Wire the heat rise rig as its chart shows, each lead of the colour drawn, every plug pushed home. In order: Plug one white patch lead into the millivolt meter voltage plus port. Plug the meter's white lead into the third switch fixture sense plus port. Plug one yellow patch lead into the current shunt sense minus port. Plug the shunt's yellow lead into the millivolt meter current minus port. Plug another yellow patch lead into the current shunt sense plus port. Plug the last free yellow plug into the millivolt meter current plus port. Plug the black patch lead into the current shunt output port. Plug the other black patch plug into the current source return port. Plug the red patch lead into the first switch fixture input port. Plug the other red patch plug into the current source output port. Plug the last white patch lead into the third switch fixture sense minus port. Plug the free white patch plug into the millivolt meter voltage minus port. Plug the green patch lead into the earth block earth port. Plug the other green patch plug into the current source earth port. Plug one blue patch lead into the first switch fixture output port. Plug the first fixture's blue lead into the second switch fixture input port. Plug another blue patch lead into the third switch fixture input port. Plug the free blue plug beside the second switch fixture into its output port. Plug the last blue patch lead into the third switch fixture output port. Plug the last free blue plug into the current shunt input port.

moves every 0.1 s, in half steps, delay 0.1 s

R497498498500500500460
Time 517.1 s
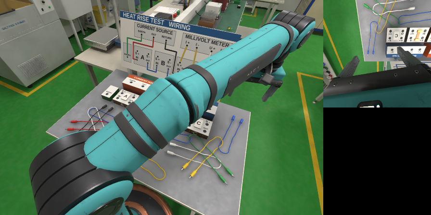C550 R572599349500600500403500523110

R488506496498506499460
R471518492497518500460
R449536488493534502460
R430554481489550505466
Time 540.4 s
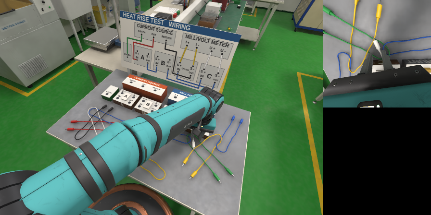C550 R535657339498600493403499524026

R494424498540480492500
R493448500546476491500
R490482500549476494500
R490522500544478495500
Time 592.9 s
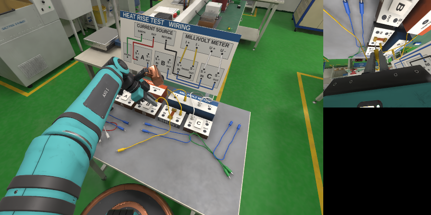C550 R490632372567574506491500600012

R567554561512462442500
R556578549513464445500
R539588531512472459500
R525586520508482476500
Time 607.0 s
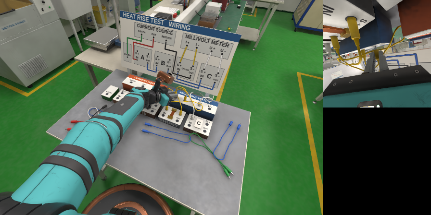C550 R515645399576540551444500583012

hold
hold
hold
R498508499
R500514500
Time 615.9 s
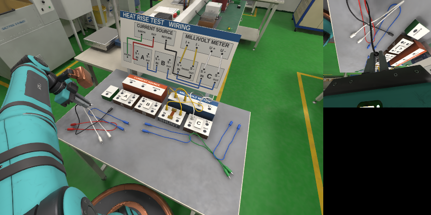C550 R411627364545589507488499599012

R494378436499564532500
R495374442504560535500
R496370448507558538500
R497368453512556541500
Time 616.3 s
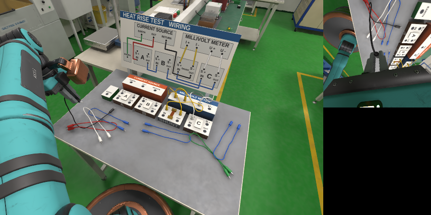C550 R410608355529596494523499597012

R496366458515554543500
R498366462520550544500
R499364467524546545500
R497362473530542547500
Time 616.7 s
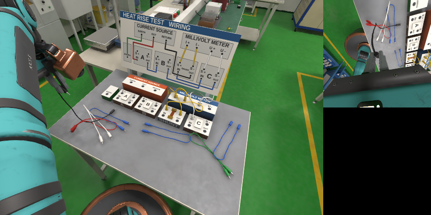C550 R409587348504600498551499586012

R497364480533538546500
R497378488534530542500
R498398493531522535500
R498424496526514526500
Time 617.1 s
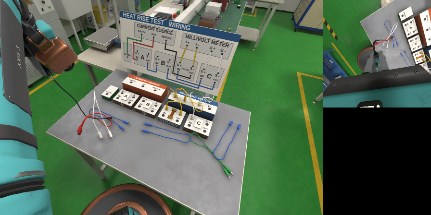C550 R409566346481597517568500574012

R500448497519508519500
R500470497
hold
R498494499
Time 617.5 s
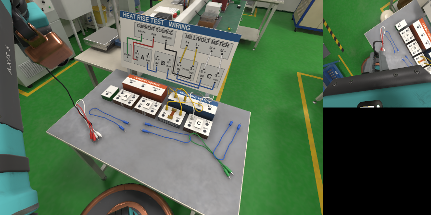C550 R409558345473592527571500570012

hold
hold
hold
hold
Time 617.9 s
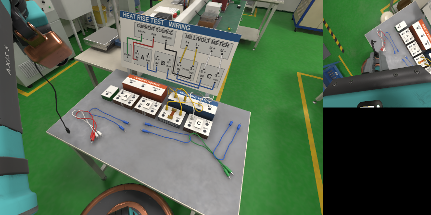C550 R408558346473592528571500570012

R498500499
hold
hold
hold
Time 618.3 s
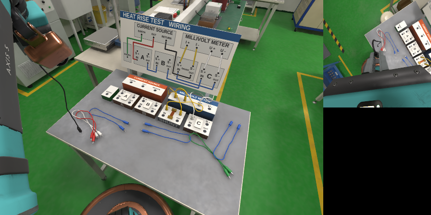C550 R408558346473592528571500570012

hold
hold
hold
R517492487502502501500
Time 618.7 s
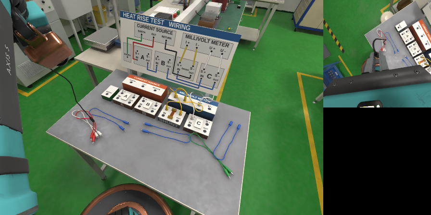C550 R408558346473592528571500570012

R540486475502504501500
R572484456503506502500
R594486442503508502500
R603490437503510502500
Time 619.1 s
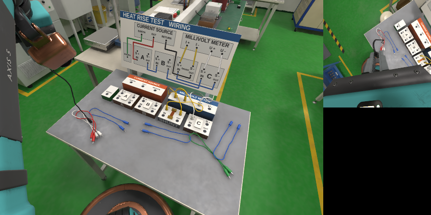C550 R415557342472592529572500569012

R602496441502510501500
R599500446502508501500
R591502450503508500500
R584504453503508500500
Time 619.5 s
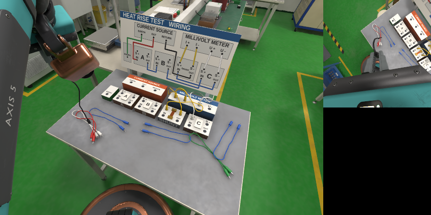C550 R432556333472591532575501566012

R579506453503508500500
R576506457
R575508458500506500500
R573510461500506500500
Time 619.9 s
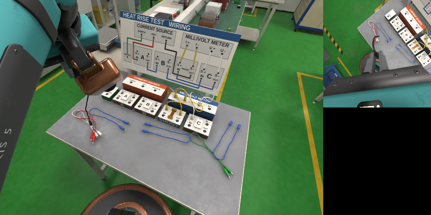C550 R445557325472590534578500563012

R573512464500508500500
R573514464503508500500
R573514464
R573516464502506501500
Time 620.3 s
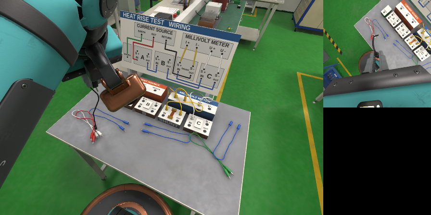C550 R456559319473589536580500560012

R574518467500506500500
R575520468500506500500
R575522468500506500500
R581526467500508500500
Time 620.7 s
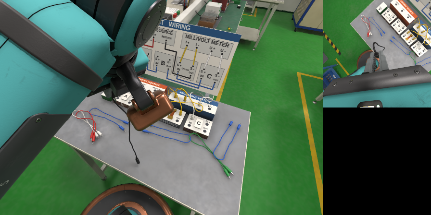C550 R468561314473588538582500558012

R588532468502508501500
R595538468502508501500
R605552475502508501500
R614578487502510501500
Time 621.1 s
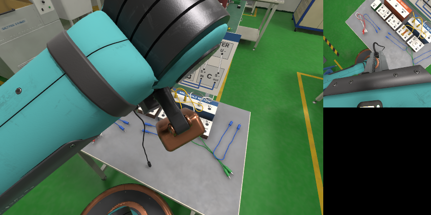C550 R481567309474588541584500554012

R612604510503512502500
R595622547503512502500
R571630582506510502500
R555630612508510503500
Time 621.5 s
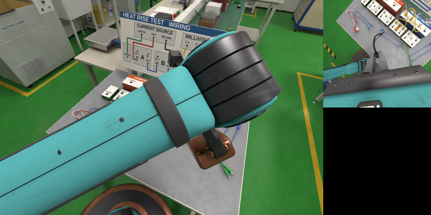C550 R498583312475586544587500549012

R545628625511510505500
R539624630512512507500
R536624628515514506500
R534628624515514506500
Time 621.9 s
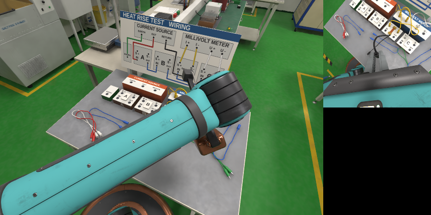C550 R505603331475583550589501545012

R534634619515514506500
R535640612515514506500
R533644604514514505500
R529646596514512505500
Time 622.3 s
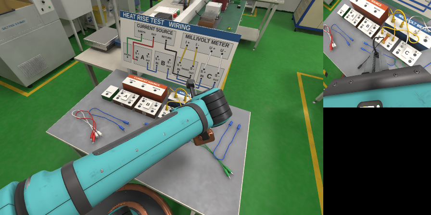C550 R511624350476578558592501538012

R524640582510510503500
R517620565509508501500
R511592543
R504560525
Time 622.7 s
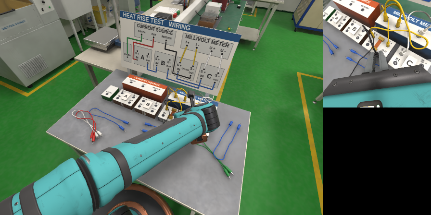C550 R515646363477574564594500533012

R501536513
hold
hold
hold
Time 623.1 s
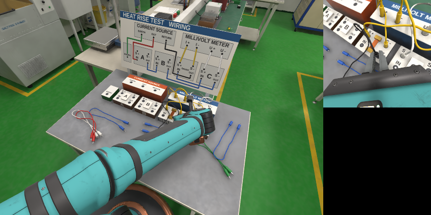C550 R516652366478573564595500533012

hold
hold
R499502502503500502500
R499506502506500502500
R499510502506500502500
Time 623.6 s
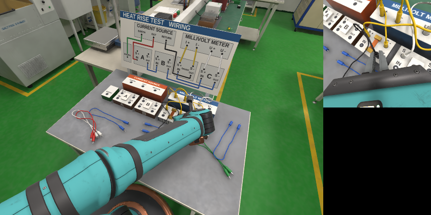C550 R516653366477572565595500533012

R497512500504500501500
R498510499
R500510497
R500508497
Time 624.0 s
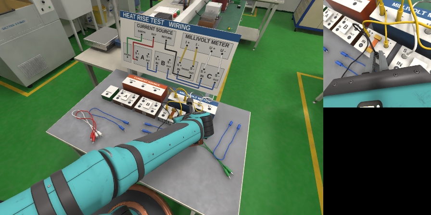C550 R516655366477571567595500533012

R498508499
R500506500
hold
R501504498
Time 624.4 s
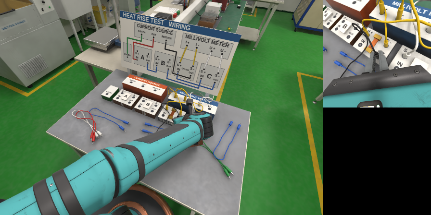C550 R516656366477571567594500533012

hold
hold
hold
R501508498
R500514500
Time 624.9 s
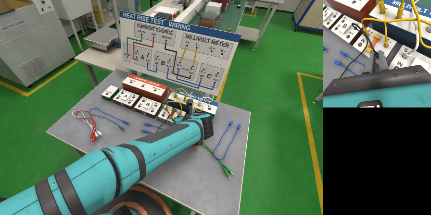C550 R516656366477571567594500533012

R500520500
R498524499
hold
hold
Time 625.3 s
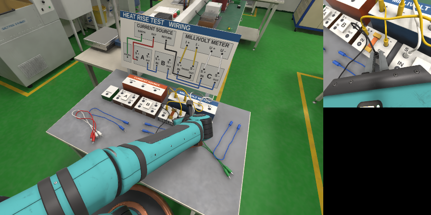C550 R516658366477570567594500533012

R500508497
R500502497
hold
hold
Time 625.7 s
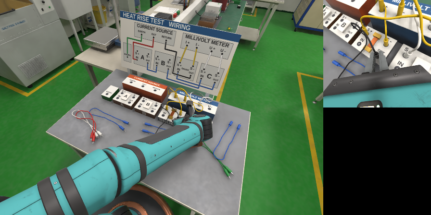C550 R516658366477570567595500533012

hold
R500500497498500499515
R500500497498500499514
hold
hold
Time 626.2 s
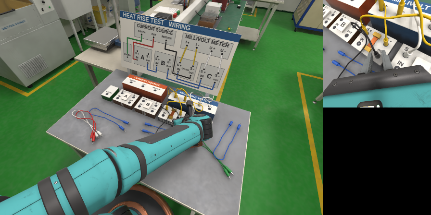C550 R516658366477571567595500533026

R501486488
R507466473
R515436449500498500500
R523402425500496500500
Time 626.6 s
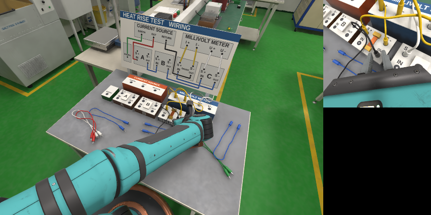C550 R516655364477571567595500533026

R518384411498482499500
R504380414494460498500
R485390419491440496500
R467400426489428495500
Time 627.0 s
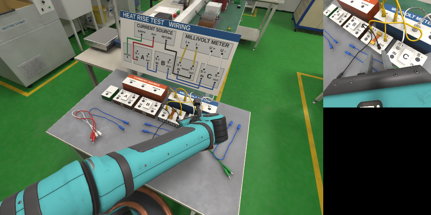C550 R518638351470572562590499544026

R455412430490424493500
R445420433490422493500
R440432436491420491500
R434442437493420492500
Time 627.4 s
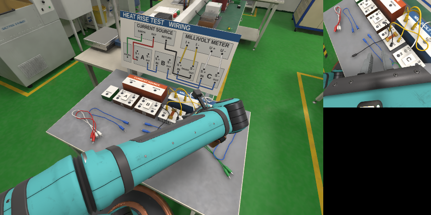C550 R512624340452577542565499576026

R430456439494420491500
R428468440494420491500
R422482443495420489500
R420496447497420490500
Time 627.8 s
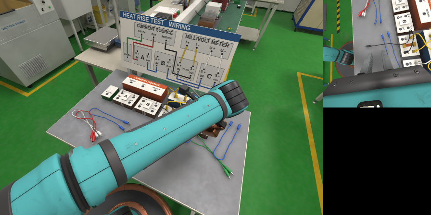C550 R501618331444581516527499596026

R418516453500422490500
R420534461500422490500
R424552472503422490500
R432568485503422490500
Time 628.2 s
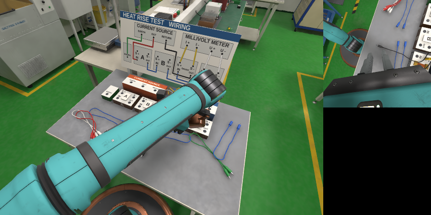C550 R488621324447585491483500599026

R444582496505424489500
R456592505505424489500
R468600514507424490500
R476608522509424491500
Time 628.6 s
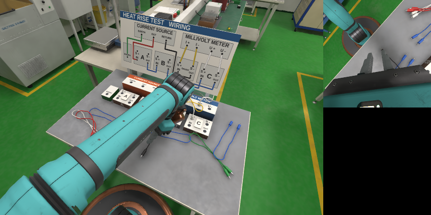C550 R479634323461588473443500582026

R487610528509434494500
R494604528508448496500
R500588524505466496500
R501568518
